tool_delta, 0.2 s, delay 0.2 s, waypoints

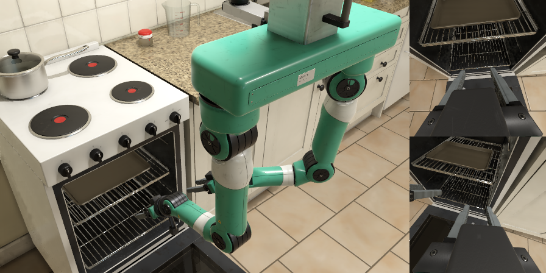R -42 1016 1077, -65 59 47, 59 0 81, 40. L -206 1056 989, -48 70 53, 74 1 67, 60. Base. Camera 1643, 0 59 81, 100 0 0

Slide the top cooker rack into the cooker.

done
